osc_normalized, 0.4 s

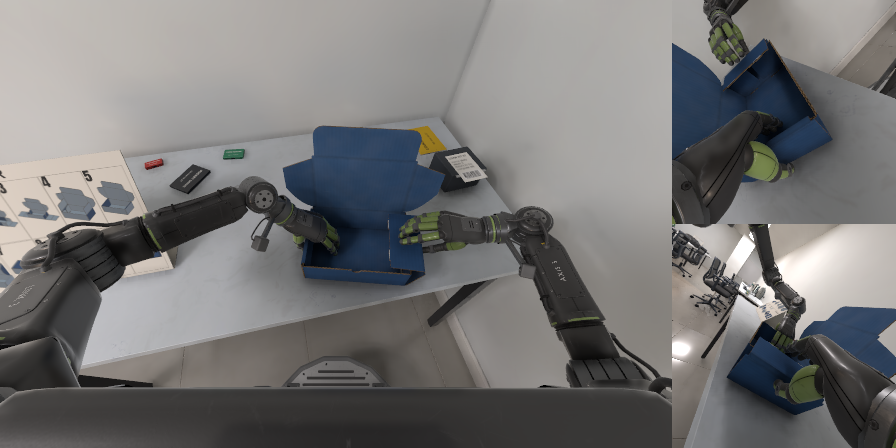R 401 -206 875, 5 58 -81, 7 81 58, 55, tips 15 36 124, 21 106 124, 4 107 125, -12 107 122, -29 100 104. L 428 64 820, 1 4 -100, 3 100 4, 67, tips 10 -27 126, 21 -109 123, 4 -109 126, -13 -109 121, -28 -104 102. Base. Head 0 55. Camera 92 0 1419, 57 0 -82, 0 -100 0

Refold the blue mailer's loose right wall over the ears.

[0.016, 0.138, 0.007, -0.169, 0.018, 0.002, 0.06, 0.019, 0.087, -0.034, 0.000, 0.000, 0.000, 0.000, 0.000, 0.000, 0.000, 0.000, 0.000, 0.000, 0.000, 0.000, 0.000, 0.000, 0.000, 0.000, 0.000, 0.000, -0.45, 0.000, 0.000, 0.000, 0.000, 0.000, 0.000, 0.007, -0.022, -0.018, 0.000, 0.000, 0.000, 0.000, 0.000, 0.000, 0.000, 0.000, 0.000, 0.000, 0.000]
